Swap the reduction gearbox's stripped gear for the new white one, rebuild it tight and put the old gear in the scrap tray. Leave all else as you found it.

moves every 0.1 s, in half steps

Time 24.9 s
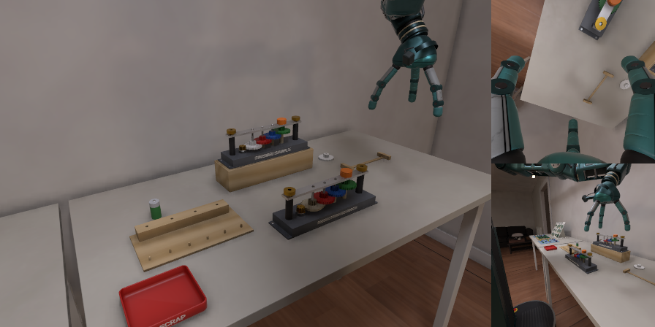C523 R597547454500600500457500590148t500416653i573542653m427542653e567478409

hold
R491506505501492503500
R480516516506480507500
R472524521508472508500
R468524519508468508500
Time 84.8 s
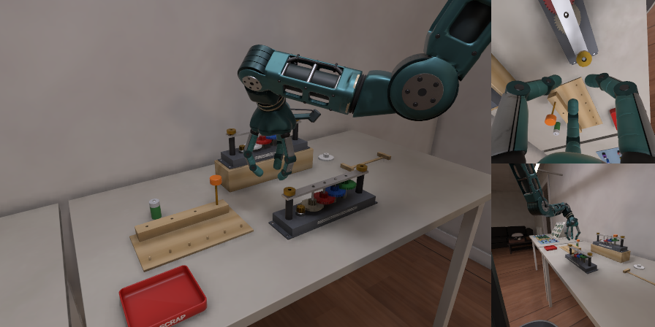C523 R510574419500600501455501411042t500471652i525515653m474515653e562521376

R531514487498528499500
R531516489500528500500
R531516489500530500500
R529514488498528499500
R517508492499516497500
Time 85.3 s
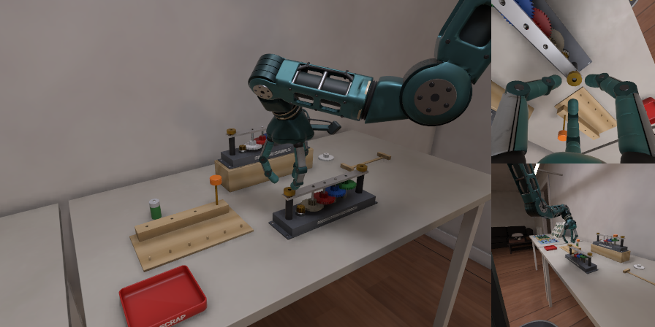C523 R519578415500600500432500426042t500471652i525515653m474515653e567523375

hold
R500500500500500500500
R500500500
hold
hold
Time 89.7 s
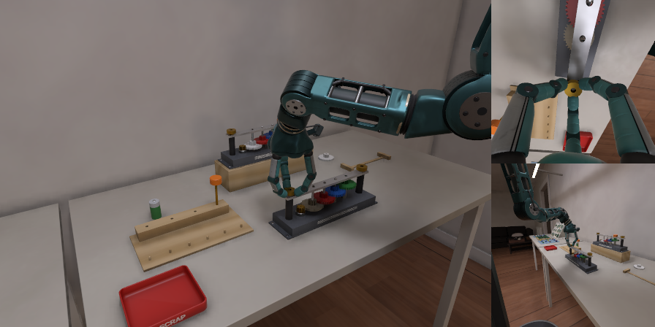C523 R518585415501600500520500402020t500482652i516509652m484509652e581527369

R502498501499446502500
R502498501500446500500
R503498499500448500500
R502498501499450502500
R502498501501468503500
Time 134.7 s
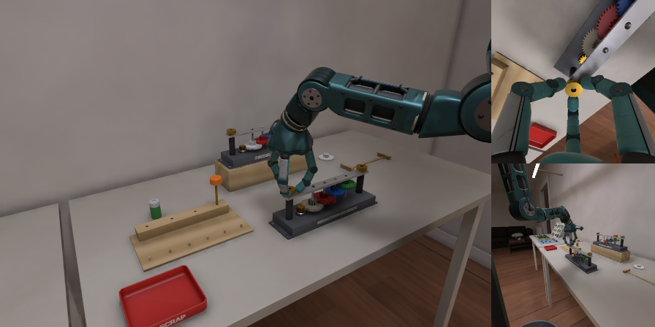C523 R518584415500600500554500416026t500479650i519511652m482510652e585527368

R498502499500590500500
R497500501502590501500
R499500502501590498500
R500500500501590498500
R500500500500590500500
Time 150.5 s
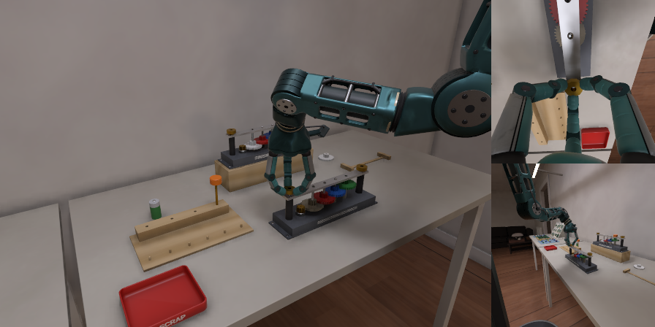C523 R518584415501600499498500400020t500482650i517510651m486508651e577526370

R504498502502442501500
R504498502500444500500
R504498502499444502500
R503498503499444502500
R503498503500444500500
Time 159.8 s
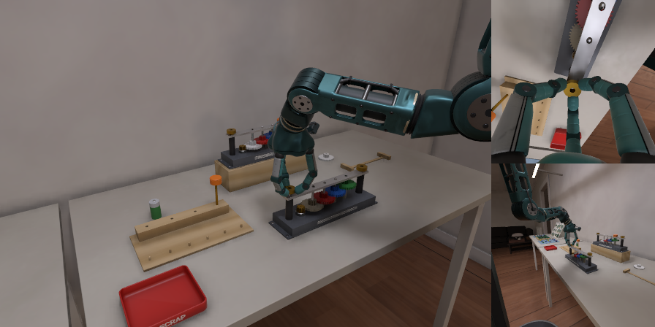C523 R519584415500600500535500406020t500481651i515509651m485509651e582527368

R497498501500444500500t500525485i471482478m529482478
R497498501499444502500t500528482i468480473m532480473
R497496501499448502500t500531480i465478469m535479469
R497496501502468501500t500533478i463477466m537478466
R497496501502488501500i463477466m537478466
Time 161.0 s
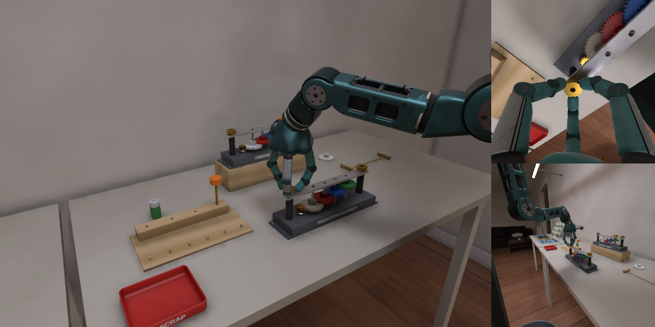C523 R519583415500600501569501428023t500480652i517510652m483510652e587528367

Rt500498500i501500499m499500499
Rt500498500
Rt500499500i500500499m500500499
R500502500498506499500m500500499
R501502498498538499500
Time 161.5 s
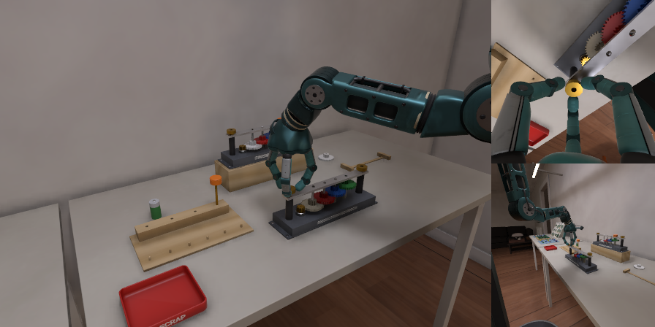C523 R518583415500600500568500427028t500477651i519511651m481511651e586528367

R501502498498572499500i499499499
R500502500500588500500
R500500500500590500500t500499501i502501501m498501501
R498498499501590498500i502501501
R498500499501590498500
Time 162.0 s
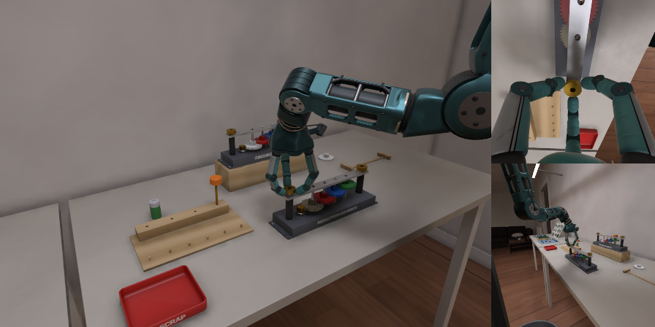C523 R518583415500600500499500400030t500476652i520512651m480511651e578526370

R500500500501592498500t500499501i501501501m498501501
R500500500500592500500i502501501
R497500501500590500500t500498501m498501501
R499500502498584499500t500499500
R500498500498552499500
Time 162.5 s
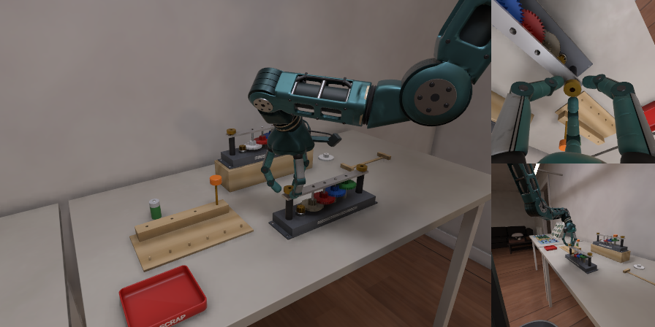C523 R518584415500600500425500434034t500475653i522513652m478512652e565522376

hold
R500500500
R500500500500500500500t500503500i498499500m503499500
R500500500t500505500i496498500m504497500
Rt500505500m505497500
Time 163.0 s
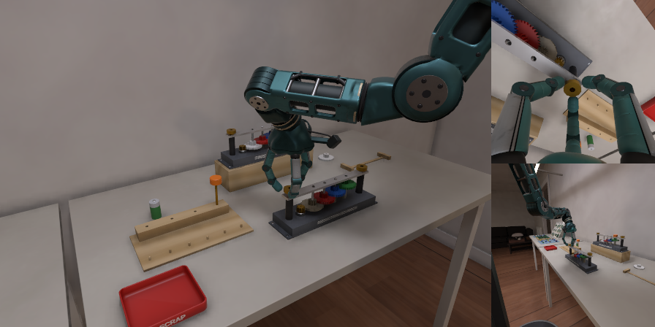C523 R518583415500600500420500440030t500477653i520512652m480512653e564522376

Rt500505500i496498500m505497500
Rt500504498i496498498m505497498
Rt500514493i484491491m516491490
R501500498500496500500t500521489i476486484m525486483
R501500498500476500500t500519490i478487486m522487485
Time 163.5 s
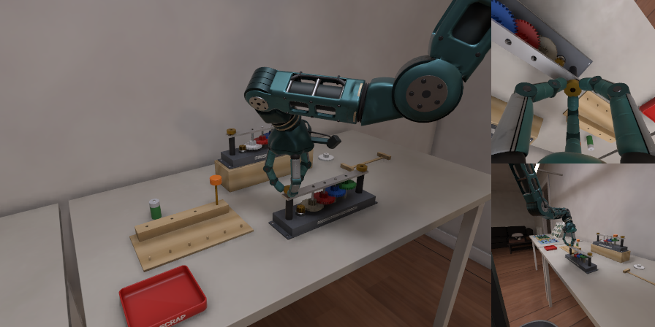C523 R518584415500600500421500439021t500481652i516509651m484509652e564522376

R500498500500456500500t500522488i475486483m526485482
R500498500500446500500t500525485i472484479m529483478
R500498500500444500500i472484480m529483479
R500498500500444500500t500522488i475486484m525485483
R500498500500444500500t500524487i473484481m528484480
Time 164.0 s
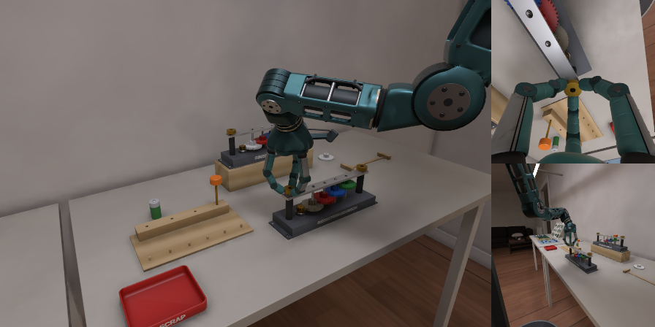C523 R518584415501600500453500412020t500481651i516509651m485509651e571525373

R500498500502444501500m527484480
R500498500501444503500t500523487i474485482m526484481
R500498500499444502500
R500498500500444500500
R500498500500444500500
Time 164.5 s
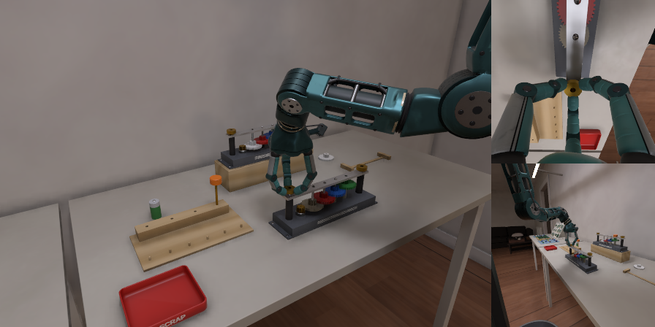C523 R518584415501600500504500400020t500481651i516509651m485509651e579527369

R500498500499444502500
R500498500499444502500
R500498500500444500500
R499498502500444500500
R499498502500448500500
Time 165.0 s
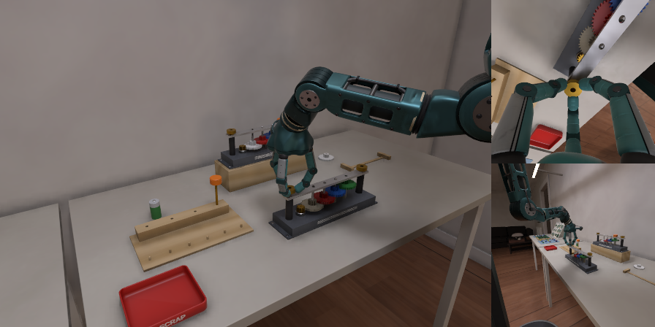C523 R518584415501600500558499418020t500481651i516509651m485509651e585527367

R499498502501466503500t500524486i472483480m528483479
Rt500527484i468481476m532481475
Rt500530481i465479471m535479470
Rt500532479i464479469m536479468
Rt500525486i471483479m529483478
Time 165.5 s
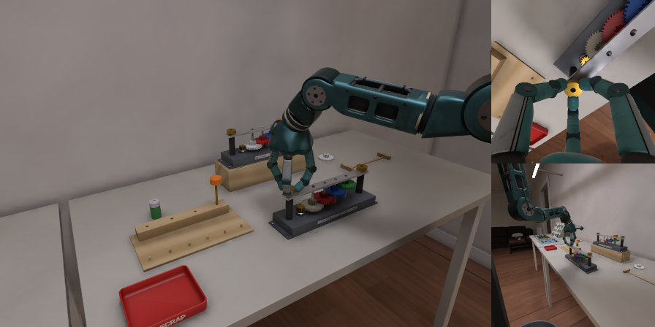C523 R518584415500600500570500428020t500482651i516509651m485509651e587528367

Rt500509496i489493494m511494494
Rt500499500i500500501m499500500
Rt500498500i501500500
Rt500498500i501501500m499501500
Rt500498500i501501499m499501500
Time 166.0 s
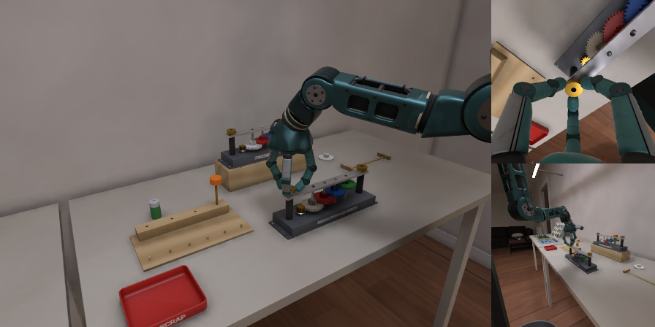C523 R518583415499600500569501428025t500479652i519511652m482510652e587528367

R500500500t500498500i501501499m499501499
hold
hold
hold
R501500498498506499500
R501502498499538497500t500499500i501501501m498501501
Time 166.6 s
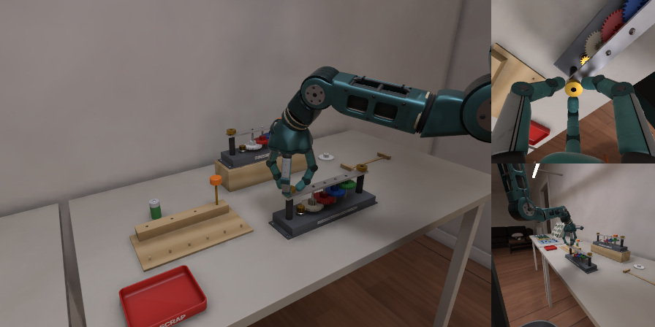C523 R518583415500600500565500424028t500477652i520511651m481511651e586528367

R500502500501572498500t500498500i502501501m497502501
R499500502500586500500t500498501i502501501
R499500502500590500500t500498501m498501501
R498500499500592500500
R498498499500590500500
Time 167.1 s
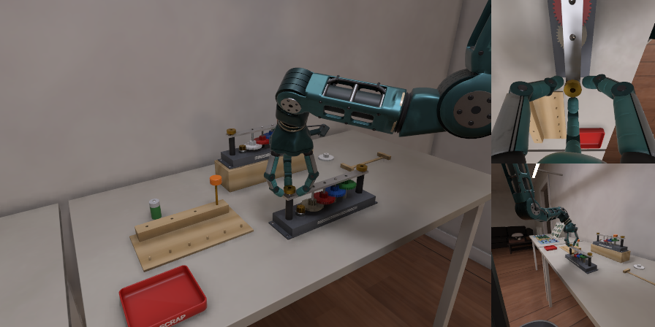C523 R518583415500600500490500400034t500475653i522512652m478513652e578526370

R498498499501590498500
R500500500501590498500
R499500502500590500500
R499500502500584500500
R500500500499552497500
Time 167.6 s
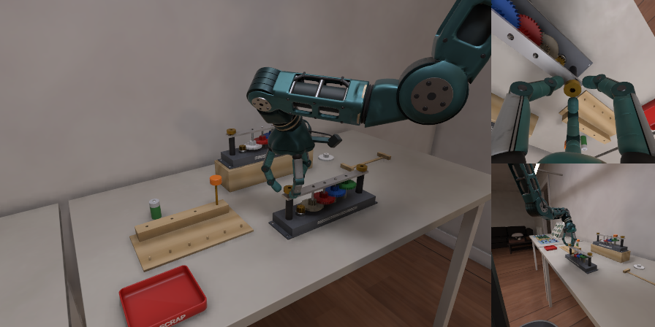C523 R518583415500600501422500438034t500475653i522512652m478513652e565523376

R500498500499518497500
hold
Rt500503500i499499501m502499500
Rt500505500i497498501m504498500
Rt500505500i496498500m504498500
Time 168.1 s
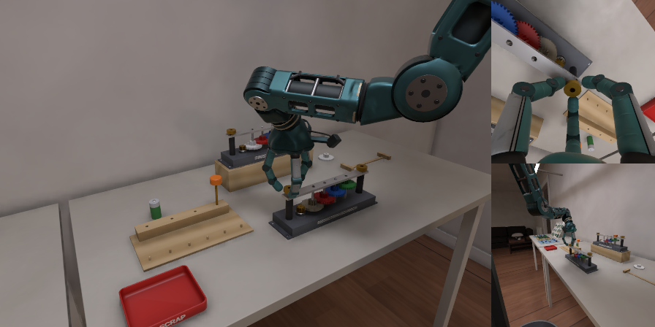C523 R518583415501600500420501440029t500478653i520512653m480512653e564522377

Rt500505500i495497500m504497500
Rt500504498i495497498m504497498
Rt500514493i483490490m517490490
R500502500499496502500t500520489i476486484m524486484
R498500499499476502500
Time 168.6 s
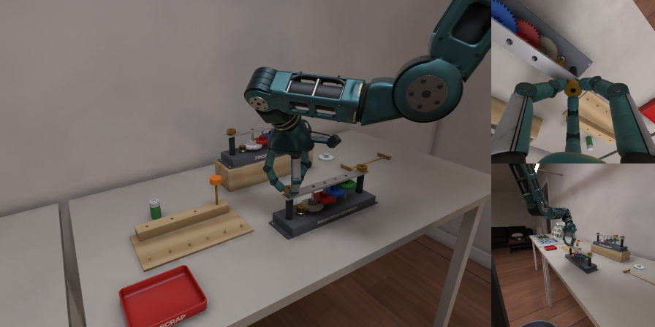C523 R518584415500600500421500439021t500481652i516509651m484509651e564522376

R498498499500456500500t500521488i474485482m525486483
R499498497500446500500t500524486i470483478m528484480
R499498497502442501500t500528483i466481473m532482475
R499498497502442501500t500531480i463478468m536479470
R501498498500444500500t500532479i461478465m537479468
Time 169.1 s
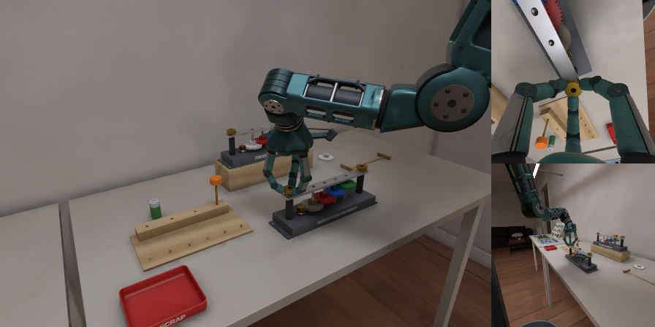C523 R518584415501600500462500407020t500482651i516509651m485509651e571525372

R501498498500444500500
R501498498499442502500m536479469
R501498498499442502500i462478466
R501498498500444500500
R501498498502444501500
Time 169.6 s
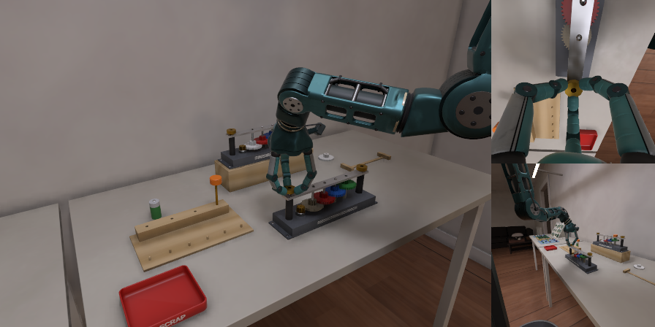C523 R518584415501600500514500401019t500482651i516509651m485509650e579527369

R501498498501444503500
R501498498499442502500
R501498498500442500500
R502498501500444500500t500528483i465479470m532482474
R500498500499448502500t500530481i462477466m535480470
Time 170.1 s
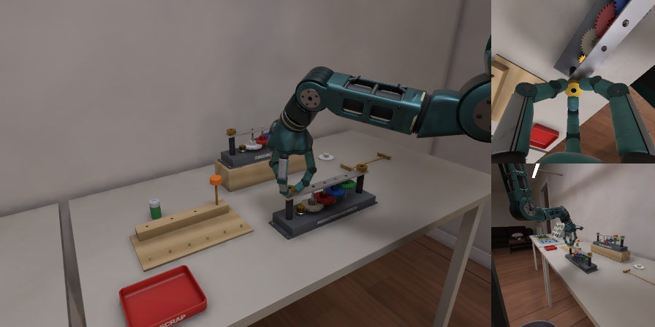C523 R518584415501600500562499421019t500482651i516509651m485509651e585527367

R500498500499466502500t500528482i464478469m534481473
Rt500525485i467480473m530483477
Rt500521489i471483479m526486483
Rt500521488i471482478m526486482
Rt500522488i470482478m527486482
R500498500
R500496500
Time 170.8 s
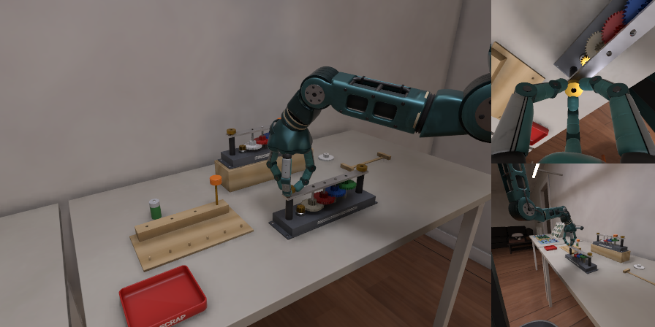C523 R518583415500600500569500428020t500482651i516509651m485509651e586528367

R500496500
R500496500
Rt500521488i471482478m526486482
hold
Rm526486482
Ri471482478m527486482
R500498500i471482478m527486482
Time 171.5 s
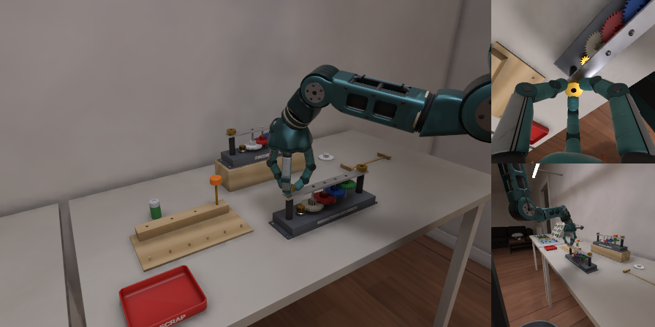C523 R518583415500600500569500428020t500482651i516509651m485509651e586528367

R500492500i471482478m527486482
R500486500i471482478m527486482
R500484500i471482478m527486482
R500484500i471482478m527486482
R500482500i471482478m527486482
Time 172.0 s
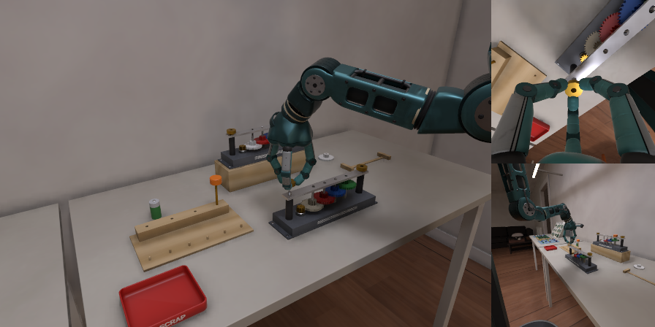C523 R518579415500600500569500428020t500482651i516509651m485509651e586528367

R500484500i471482478m527487482
R500490500i471482478m527487482
Ri471482478m527487482
Ri471482478m527487482
Ri471482478m527487482
R497500497i471482478m527487482
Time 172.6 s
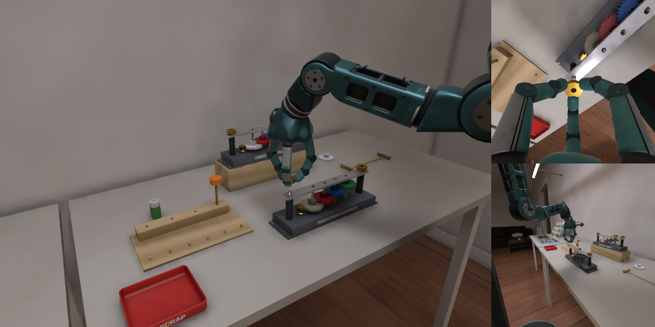C523 R518577415500600500569500428020t500482651i516509651m485509651e586528367

R480500476i471482478m527487482
R460502455t501521489i471482478m527487482
R447504445t501521489i470482478m527487482
R447508445t501521489i471482478m527487482
R460522450t501521488i471482477m527487482
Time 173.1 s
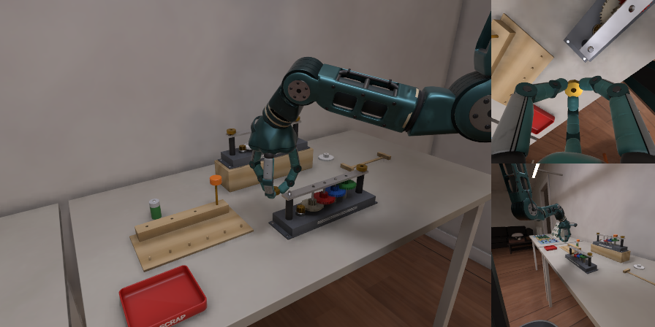C523 R507579403500600500569500428020t500482651i516509651m485509651e581527367

R475540457t501521489i471482478m527487483
R482548462t501521489i471482478m526488483
R482546466t501522488i470481476m528487481
R487546475t501525485i467479472m532485477
R494546484t501522488i470481476m528487481
